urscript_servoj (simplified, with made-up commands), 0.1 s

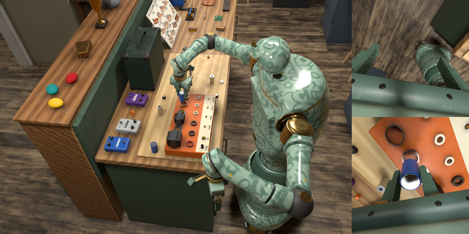R joints 99 53 -82 107 130 -118 40, 494 -261 950, 0 0 -100, -81 59 0, 34. L joints 112 74 -81 108 151 -137 87, 440 399 1043, 0 0 -100, 0 -100 0, 110. Torso joints 256. Base. Camera 555 954 2079, -1 -68 -73, -99 10 -8
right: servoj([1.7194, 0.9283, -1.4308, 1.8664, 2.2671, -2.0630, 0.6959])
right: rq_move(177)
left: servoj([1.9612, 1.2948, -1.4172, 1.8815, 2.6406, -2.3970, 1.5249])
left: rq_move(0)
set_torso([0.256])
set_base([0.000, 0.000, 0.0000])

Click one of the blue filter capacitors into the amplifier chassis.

right: servoj([1.6588, 0.9508, -1.4145, 1.8898, 2.2091, -2.0312, 0.6132])
right: rq_move(202)
left: servoj([1.9612, 1.2949, -1.4175, 1.8818, 2.6398, -2.3973, 1.5251])
